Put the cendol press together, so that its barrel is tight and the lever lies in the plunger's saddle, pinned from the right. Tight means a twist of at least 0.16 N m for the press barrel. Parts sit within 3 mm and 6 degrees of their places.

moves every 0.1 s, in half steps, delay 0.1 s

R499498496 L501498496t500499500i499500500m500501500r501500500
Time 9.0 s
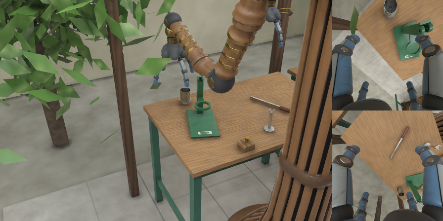C532 R628676700500600500414500448195t500390679i609500679m500609679r391500679e727587672 L501699642500600501586500552195t500610679i610500679m500390679r390500679e547662554

L500498500t500494500i494500500m500506500r506500500
L503500508t500488500i488500500m500512500r512500500
R500498498 L507500521t500489500i488500500m500512500r512500500
L512498534t500491500i489500500m500511500r511500500
L515498544t500494500i489500500m500511500r511500500
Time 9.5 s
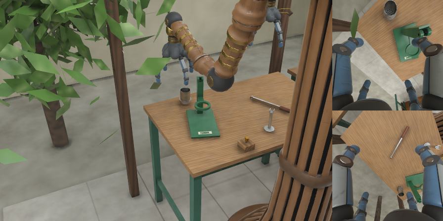C532 R628676700500600500414500448195t500390679i609500679m500609679r391500679e727587672 L502699646500600500586500552175t500598679i597500679m500403679r403500679e547661556

L516498552t500495500i489500500m500511500r511500500
L517498557t500495500i489500500m500511500r511500500
L517498557t500493500i489500500m500511500r511500500
L517498555t500492500i489500500m500511500r511500500
L519500555t500491500i488500500m500512500r512500500
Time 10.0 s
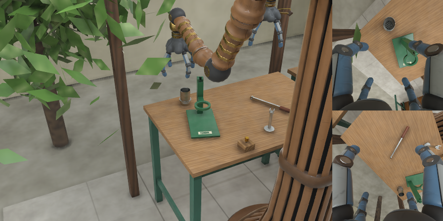C532 R628676700500600500414500448195t500390679i609500679m500609679r391500679e727587672 L507699662500600500586500552150t500588679i581500679m500419679r419500679e545656567

L518504553t500491500i488500500m500512500r512500500
L516508552t500491500i488500500m500512500r512500500
L516516550t500491500i488500500m500512500r512500500
L516522546t500491500i488500500m500512500r512500500
L517528542t500490500i495500500m500505500r505500500
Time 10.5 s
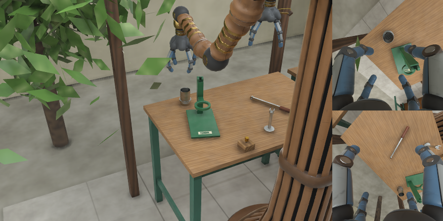C532 R628676700500600500414500448195t500390679i609500679m500609679r391500679e727587672 L512702677500600499586500552118t500574679i564500679m500436679r436500679e544649578

L515536540t500488500i495500500m500505500r505500500
L512538536t500488500
L510534532t500497500i492500499m500508499r508500499
L507524521t500490497i481500495m500519495r519500495
L504514513504500501500t500497499i497500499m500503499r503500499
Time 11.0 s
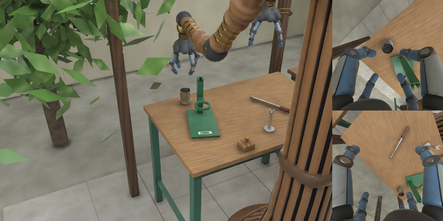C532 R628676700500600500414500448195t500390679i609500679m500609679r391500679e727587672 L516712688500600499586500552096t500560679i555500679m500445679r445500679e545642587

L501506504t500498500i506500501m500494501r494500501
L500500498
hold
hold
hold
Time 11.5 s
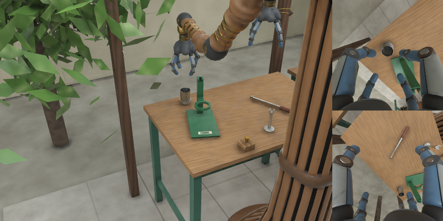C532 R628676700500600500414500448195t500390679i609500679m500609679r391500679e727587672 L517714690500600501586500552095t500558679i557500679m500443679r443500679e545641588

hold
hold
L499498494
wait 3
R499502496 L501502496
R499516496e494520503 L501516496e495510507
R500534498e496538503 L501534496e495528507
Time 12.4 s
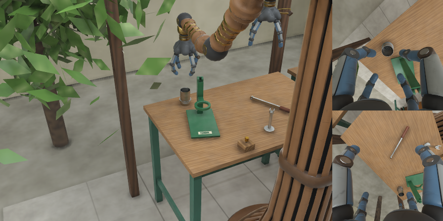C532 R628676700500600500414500448195t500390679i609500679m500609679r391500679e727587672 L517714690500600501586500552095t500558679i557500679m500443679r443500679e545642588

R500544498e496548501 L499546496e497536508
R498546498e494546501 L498546498e497532510
R499542496e494542503 L498542498e497530508
R499532496e496538503 L499532496e497532508
R501518496e498528504 L501516496e497528508
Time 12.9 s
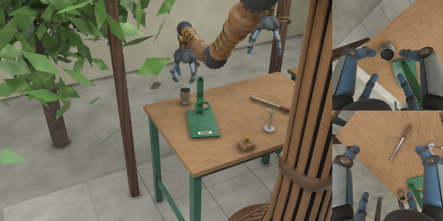C532 R628688700500600500414500448195t500390679i609500679m500609679r391500679e727598672 L517726690500600501586500552095t500558679i557500679m500443679r443500679e545652588

hold
hold
hold
hold
hold
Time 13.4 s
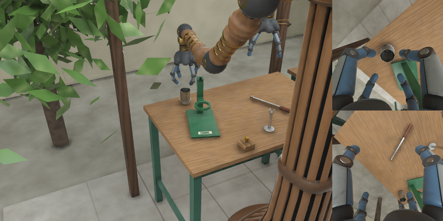C532 R628691700500600500414500448195t500390679i609500679m500609679r391500679e727601672 L517728690500600501586500552095t500558679i557500679m500443679r443500679e545657588

L499504496t500495500i495500500m500505500r505500500
L499510496
L499520496i495500500m500505500r505500500
L500528498t500499500i499500500m500501500r501500500
L500534498t500494499i491500498m500509498r509500498
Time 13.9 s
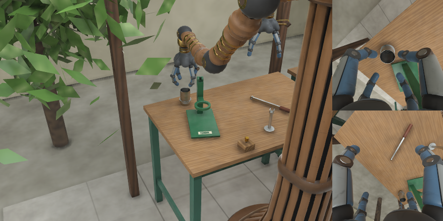C532 R628691700500600500414500448195t500390679i609500679m500609679r391500679e727601672 L517732690500600501586500552085t500553679i552500679m500448679r448500679e545656588

L500538498t500498500i498500500m500502500r502500500
L500538498t500496499i494500499m500506499r506500499
L498538498t500490497i486500496m500514496r514500496
L498534498t500500501i501500501m500498501r498500501
L498530498
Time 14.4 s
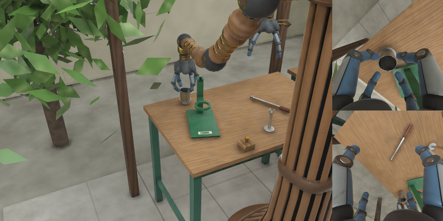C532 R628691700500600500414500448195t500390679i609500679m500609679r391500679e727601672 L516743690500600500586500552066t500544677i541500676m500459676r459500676e544655590

L498520498t500506502
L500510498m500496501r496500501
L501502496i502500500
hold
hold
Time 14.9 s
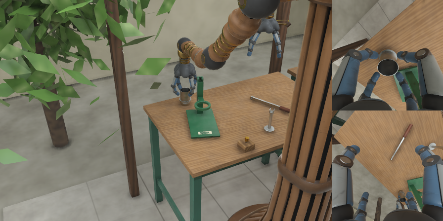C532 R628691700500600500414500448195t500390679i609500679m500609679r391500679e727601672 L516748690500600501586500552080t500550679i549500679m500450679r450500679e544653591

hold
Lt500495500i495500500m500505500r505500500
hold
Lt500495500i495500500m500505500r506500500
Lt500495500i495500500m500505500r506500500
Lt500495500i495500500m500505500r505500500
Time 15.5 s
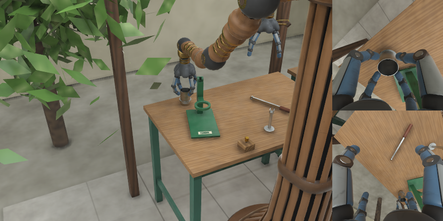C532 R628691700500600500414500448195t500390679i609500679m500609679r391500679e727601672 L516748690500600501586500552070t500545679i545500679m500455679r455500679e544654591

Lt500495500i495500500m500505500r506500500
Lt500495500i495500500m500506500r506500500
Lt500495500i495500500m500505500r506500500
Lt500501500i495500500m500506500r501500500
Lt500501500i495500500m500501500
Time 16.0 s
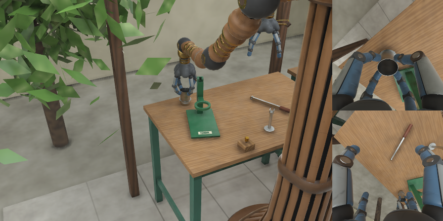C532 R628691700500600500414500448195t500390679i609500679m500609679r391500679e727601672 L516748690500600501586500552057t500538679i538500679m500462680r462500680e544654591

Lt500493498i492500497m500509497r511500496
Lt500486495i483500492m500518492r520500492
Lt500481492i476500488m500525488r527500488
hold
Lt500484493
hold
Lt500484493
L500496498
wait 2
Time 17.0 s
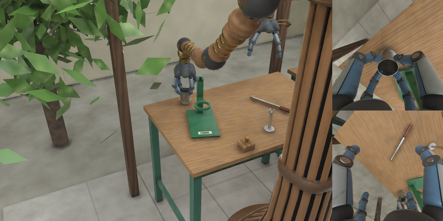C532 R628691700500600500414500448195t500390679i609500679m500609679r391500679e727601672 L516748690500600501586500552053t500537679i536500678m500464679r463500679e544654591

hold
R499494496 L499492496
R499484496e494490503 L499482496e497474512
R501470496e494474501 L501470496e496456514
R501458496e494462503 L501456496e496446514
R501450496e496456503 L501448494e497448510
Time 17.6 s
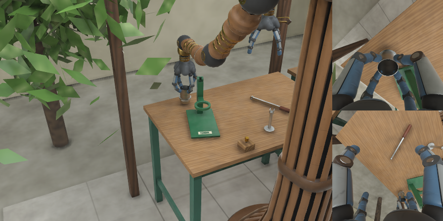C532 R628686700500600500414500448195t500390679i609500679m500609679r391500679e727598672 L516743690500600501586500552053t500537679i536500678m500464679r463500679e544650591

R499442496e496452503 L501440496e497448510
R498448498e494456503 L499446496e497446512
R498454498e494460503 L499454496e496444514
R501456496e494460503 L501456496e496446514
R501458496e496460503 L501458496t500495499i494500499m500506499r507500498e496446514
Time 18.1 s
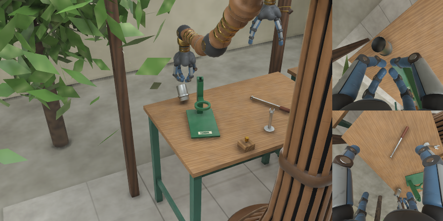C532 R628672700500600500414500448195t500390679i609500679m500609679r391500679e727585672 L516729690500600501586500552018t500522672i516500669m500485669r485500669e544638591

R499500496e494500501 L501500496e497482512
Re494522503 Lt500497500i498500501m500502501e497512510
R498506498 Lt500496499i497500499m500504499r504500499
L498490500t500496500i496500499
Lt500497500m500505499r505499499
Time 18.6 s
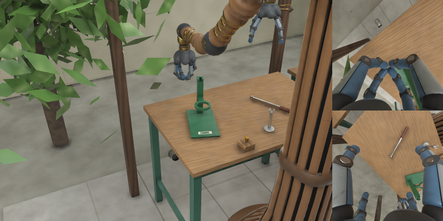C532 R628671700500600500414500448195t500390679i609500679m500609679r391500679e727583672 L516728691500600501586500552009t500517671i512501669m500488670r489501669e544636591

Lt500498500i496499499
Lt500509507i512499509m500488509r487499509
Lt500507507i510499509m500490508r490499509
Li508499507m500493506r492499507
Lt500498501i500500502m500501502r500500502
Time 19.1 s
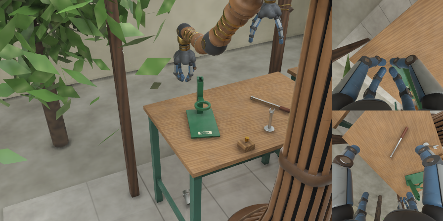C532 R628671700500600500414500448195t500390679i609500679m500609679r391500679e727583672 L516728690500600501586500552023t500522678i520500678m500480678r480500678e544636591

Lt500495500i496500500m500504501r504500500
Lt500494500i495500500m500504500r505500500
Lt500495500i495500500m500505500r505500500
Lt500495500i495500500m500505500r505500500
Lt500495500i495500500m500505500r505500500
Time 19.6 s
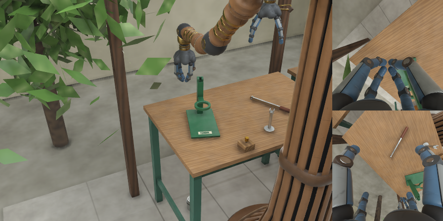C532 R628671700500600500414500448195t500390679i609500679m500609679r391500679e727583672 L516728690500600501586500552012t500516679i516500679m500484679r485500679e544636591

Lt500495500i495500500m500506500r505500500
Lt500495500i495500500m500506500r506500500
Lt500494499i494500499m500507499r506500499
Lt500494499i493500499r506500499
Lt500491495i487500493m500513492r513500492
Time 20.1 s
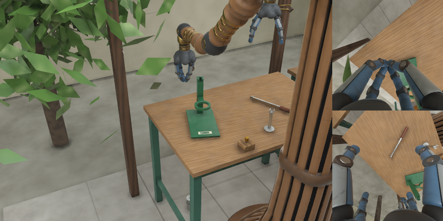C532 R628671700500600500414500448195t500390679i609500679m500609679r391500679e727583672 L516728690500600501586500552003t500511680i512500681m500488681r488500681e544636591

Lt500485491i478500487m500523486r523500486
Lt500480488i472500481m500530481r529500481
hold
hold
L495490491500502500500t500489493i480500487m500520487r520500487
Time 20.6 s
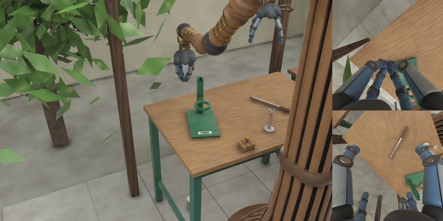C532 R628671700500600500414500448195t500390679i609500679m500609679r391500679e727583672 L516728690500600501586500552000t500509680i510500680m500491681r490500680e544636591

L490478485t500529508i522500506m500479506r479500506
L481460477500506500500t500574507i577500506m500423506r423500506
L472446468500510500500t500592500i596499499m500403499r404500499
L467434461500510500500t500567494
L463426457500512500500t500538491i541500490m500458490r458500490
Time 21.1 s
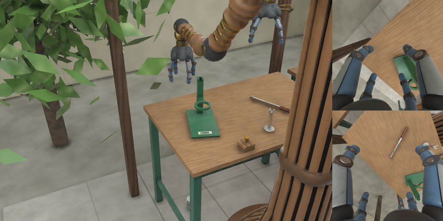C532 R628671700500600500414500448195t500390679i609500679m500609679r391500679e727583672 L511718685499600501588500547150t500587686i584500687m500417687r417500687e543641585

L458428452498514500500t500516495
L454440448496518499500
L451456443498522500500r498500499
L446472435498526500500m500499499
L443486428498530500500t500498500
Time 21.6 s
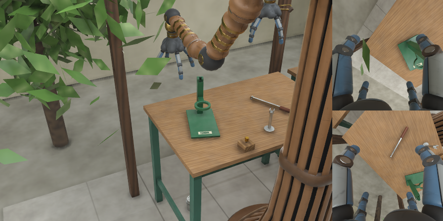C532 R628671700500600500414500448195t500390679i609500679m500609679r391500679e727583672 L499702671499600502595500531195t500612679i609500679m500391680r391500679e539647575

L439494424498532500500
L437498422498534500500
L437500422498534500500
L437500423498532500500
L439500424498532500500
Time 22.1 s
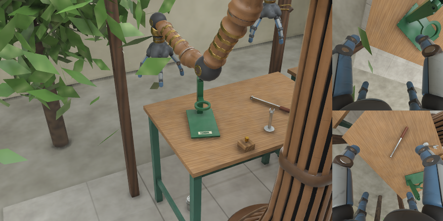C532 R628671700500600500414500448195t500390679i609500679m500609679r391500679e727583672 L482701650500600502600500498195t500610679i609500679m500391679r390500679e535652563

L439498424498534502500
L441500422498534502500
L443502422500532500500
L446506421500532500500
L450512421498532500500
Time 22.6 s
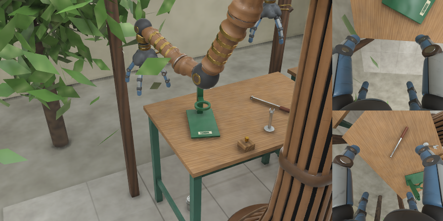C532 R628671700500600500414500448195t500390679i609500679m500609679r391500679e727583672 L465701630501600502594500466195t500610679i609500679m500391679r390500679e531655552

L451516423498534500500
L453520422500534500500
L458520420500532502500
L457520422498532502500
L455520422498534502500
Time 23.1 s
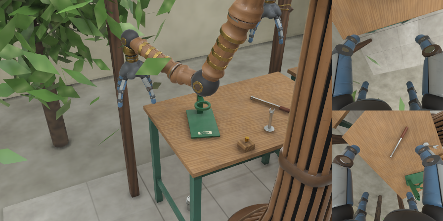C532 R628671700500600500414500448195t500390679i609500679m500609679r391500679e727583672 L452707608501600501577500437195t500610679i609500679m500391679r390500679e530658542

L456522420500534500500
L458522420500532500500
L457520422500532502500
L457518422500532502500
L461516428498530500500
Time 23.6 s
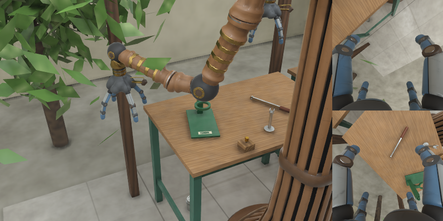C532 R628671700500600500414500448195t500390679i609500679m500609679r391500679e727583672 L440713586501600501552500415195t500610679i609500679m500391679r390500679e529659535

L467516441498526500500
L477512459500518502500
L487504474500510502500
L496500487
hold
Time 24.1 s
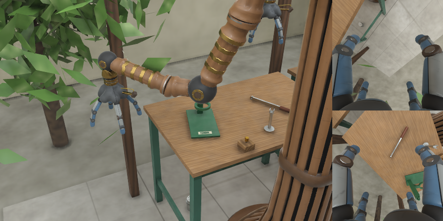C532 R628671700500600500414500448195t500390679i609500679m500609679r391500679e727583672 L433716574501600500535500406195t500610679i609500679m500391679r390500679e526659531

hold
hold
hold
L502500500
hold
hold
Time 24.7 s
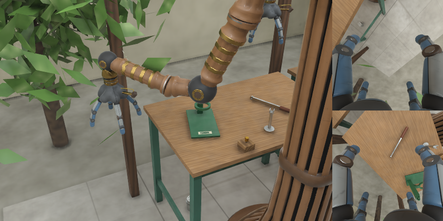C532 R628671700500600500414500448195t500390679i609500679m500609679r391500679e727583672 L433716575501600500536500407195t500610679i609500679m500391679r390500679e526659531

L500500498
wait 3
L502500498e495498495
L504500499502496500500
L506500501504492499500
L510502503504490497500
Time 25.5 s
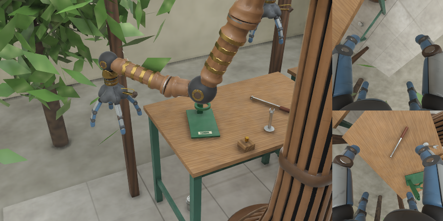C532 R628671700500600500414500448195t500390679i609500679m500609679r391500679e727583672 L433717575501600501537500407195t500610679i609500679m500391679r390500679e527659530

L514504504506488497500
L515504506506486497500
L515502506506482497500
L519504506509480495500
L523504509511478493500e509504491
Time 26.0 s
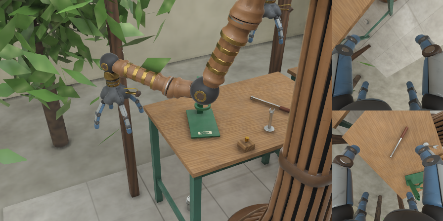C532 R628671700500600500414500448195t500390679i609500679m500609679r391500679e727583672 L436717577503600506549504413195t500610679i609500679m500391679r390500679e529660530

L523504511511474491500
L525504511511472491500
L529502512513472490500
L531500512514470488500
L531500512514466488500e515506490
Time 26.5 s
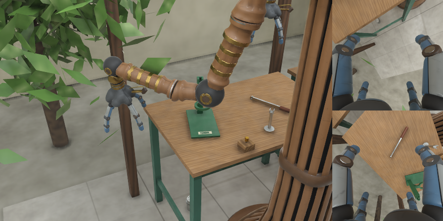C532 R628671700500600500414500448195t500390679i609500679m500609679r391500679e727583672 L444719581508598518570507429195t500610679i609500679m500391679r390500679e534661528

L532500514514464486500
L532496514514464482500
L536494517513464479500
L536492515513462479500
L538492515515460478500
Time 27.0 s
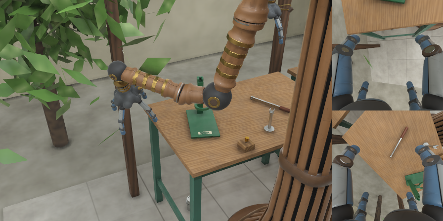C532 R628671700500600500414500448195t500390679i609500679m500609679r391500679e727583672 L453718586514593534591501459195t500610679i609500679m500391679r390500679e540663525

L538488515515460474500
L538486515514460471500
L537484513514460471500
L537482513514460470500
L537478513512460467500
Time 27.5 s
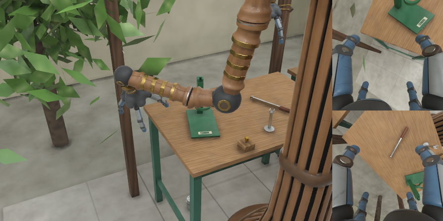C532 R628671700500600500414500448195t500390679i609500679m500609679r391500679e727583672 L464714592519584551598480497195t500610679i609500679m500391679r390500679e549665523

L539476511512462465500
L537474511513462463500
L535474508513464461500
L535470507513466461500
L536468505511466459500
